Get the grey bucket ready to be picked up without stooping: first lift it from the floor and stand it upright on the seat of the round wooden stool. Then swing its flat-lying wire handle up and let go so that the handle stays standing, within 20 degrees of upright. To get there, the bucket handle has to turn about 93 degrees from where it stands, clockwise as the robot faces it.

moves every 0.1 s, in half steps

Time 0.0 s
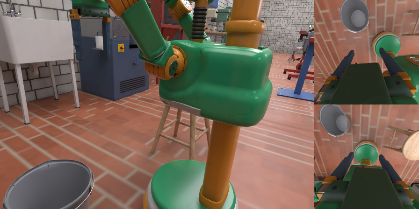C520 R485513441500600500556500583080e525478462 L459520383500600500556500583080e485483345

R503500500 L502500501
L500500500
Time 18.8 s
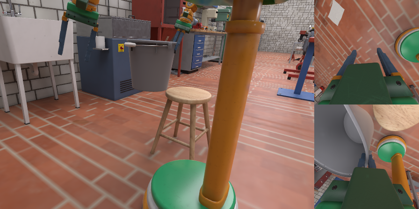C520 R526522510465591479590526465008e587442500 L439522397469595506589528535064e464452345

R604496533502526501500
R607498523502526501500
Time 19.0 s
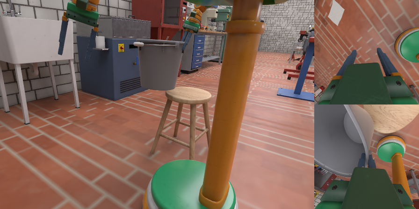C520 R537522514463591483586526456008e594442494 L439522397469595505589528535064e464452345

R610500513500526500500e556502439
R610504503501526498500
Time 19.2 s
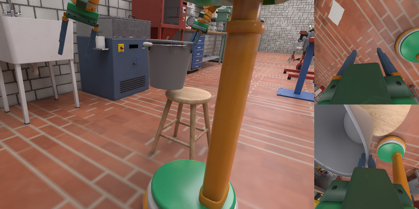C520 R546522516462591485583526450008e600442488 L439522397469595505589528535064e464452345

R607504493503526500500e543502432
R608506486500526500500
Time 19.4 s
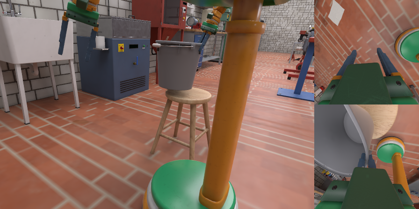C520 R561522516461592490576526440008e605442481 L439522397468595505589528535064e464452345

R600512482500524500500
R572528486500516500500e514514463
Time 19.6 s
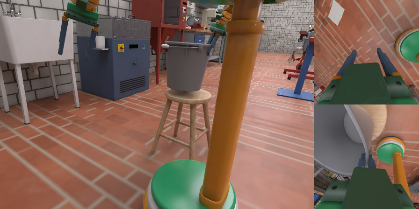C520 R572524514460591493570526433008e607443475 L439522397469595505589528535064e464452345

R540540491502508501500
R515536497
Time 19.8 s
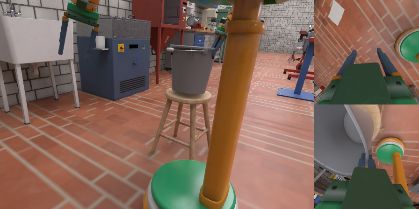C520 R577529513460591494568525431008e608446474 L439522397468595505589528535064e464452345

R503522500
hold
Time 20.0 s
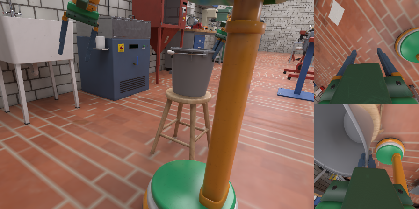C520 R577532513460592495568526431008e607447474 L439522397468595505589528535064e464452345

R502500497502502501500
hold
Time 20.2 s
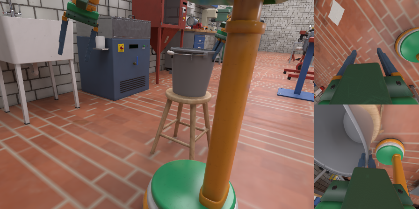C520 R577532513460592495568526431008e607447474 L439522397468595505589528535064e464452345

hold
R498500499501500498540
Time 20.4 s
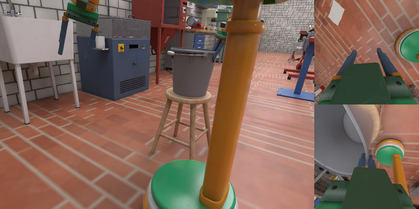C520 R577532513461592496568526431008e607447474 L439522397468595505589528535064e464452345

R498500499501500498540
R500498497500500500540
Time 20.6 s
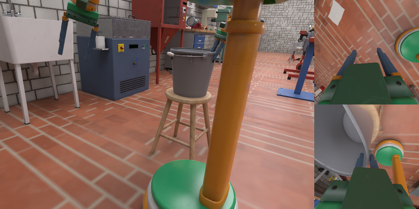C520 R577532513462593496568525431029e607446474 L439522397468595505589528535064e464452345

R500498497500500503535
hold
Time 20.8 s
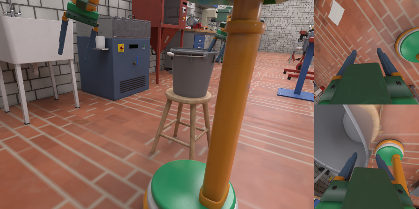C520 R577532513462592496568525431064e607446474 L439522397468595505589528535064e464452345

R500500500
R503494500
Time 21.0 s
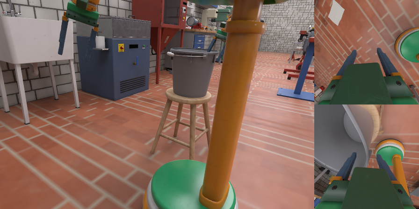C520 R577532513461592496568526431064e607447474 L439522397468595505589528535064e464452345

R516468500501496496500
R528440500502492491500e510468485
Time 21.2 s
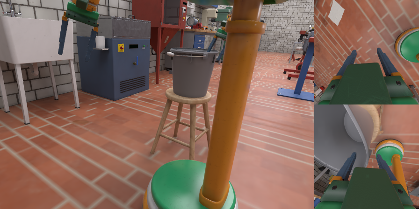C520 R579529513462593496569525432064e608445473 L439522397468595505589528535064e464452345

R530424498503488487500
R522426492504486482500
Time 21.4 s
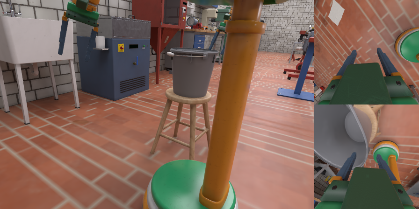C520 R581523513465594496571523434064e609440471 L439522397468595505589528535064e464452345

R495456483503482477500
R467490474503478474500
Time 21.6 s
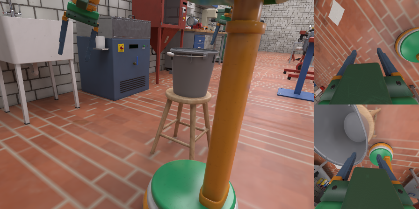C520 R583515512473596496577519439064e609434470 L439522397468595505589528535064e464452345

R455506470504476472500
R451510469505478474500e485486532
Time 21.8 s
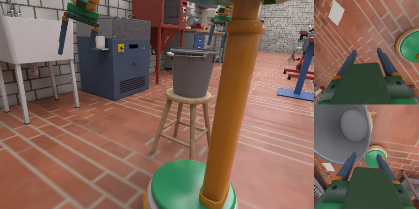C520 R579516509484599495583511446064e608431472 L439522397468595505589528535064e464452345

R449512468504478475500
R451512469504476475500
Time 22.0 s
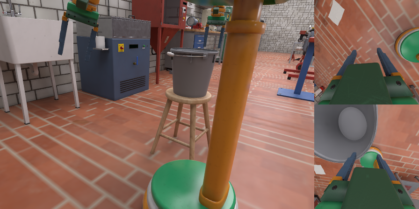C520 R572517505498600497589501455064e606430477 L439522397468595505589528535064e464452345

R450510470504476472500
R447510471504476472500
